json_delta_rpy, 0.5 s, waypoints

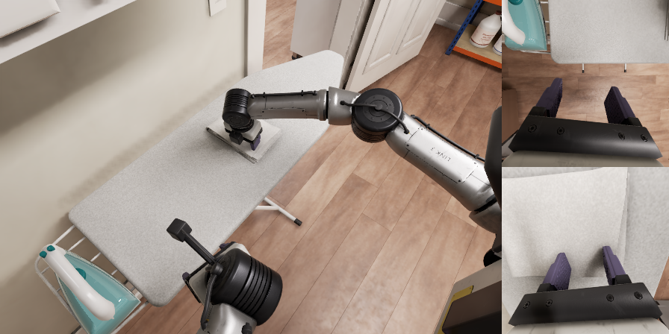R 711 -195 915, 4 -26 -97, -99 -14 0, 54. L 478 190 1084, 52 -9 -85, -18 -98 0, 70. Base. Camera 319 291 1640, 35 -46 -81, -78 -63 2

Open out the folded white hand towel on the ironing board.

{"right": {"position": {"x": 0.1, "y": 0.2, "z": -2.6}, "rotation": {"roll": 0.0, "pitch": -0.2, "yaw": 0.5}, "grip": 0.44}, "left": {"position": {"x": -0.2, "y": 0.0, "z": -0.5}}, "base": {"forward": 0.0, "left": -0.1, "turn_left": 0.0}}
